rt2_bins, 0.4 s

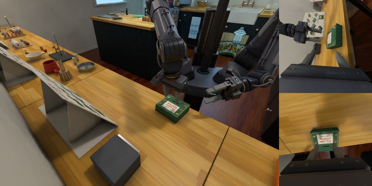R 471 -178 986, -16 8 -98, -47 -88 0, 47. L 426 -23 985, 42 -86 -30, -33 16 -93, 70. Base. Camera 951 -160 1374, -74 -26 -62, -31 95 -3

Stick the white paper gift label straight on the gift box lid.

0 149 118 149 142 153 129 66 128 128 128 128 128 128 92 128 128 128
